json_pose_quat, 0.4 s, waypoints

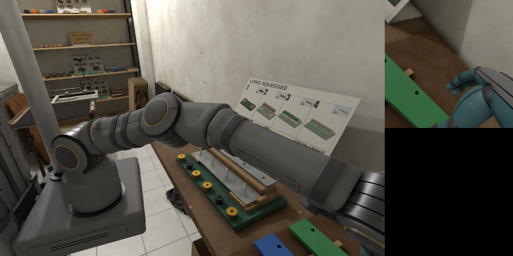R 528 -388 931, 3 1 -100, 99 11 3, 64, tips 12 1 105, 18 77 106, 3 78 105. Base. Camera 204 -505 1280, 25 88 -40, 96 -29 -5
{"arm": {"position": [0.528, -0.388, 0.931], "rotation": [0.007, 0.668, 0.744, 0.013], "gripper": 0.064, "thumb": [0.012, 0.001, 0.105], "index": [0.018, 0.077, 0.106], "middle": [0.003, 0.078, 0.105]}, "base": [0.000, 0.000, 0.000]}

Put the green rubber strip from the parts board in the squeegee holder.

{"arm": {"position": [0.530, -0.392, 0.925], "rotation": [0.012, 0.668, 0.744, 0.014], "gripper": 0.065, "index": [0.017, 0.078, 0.105]}}
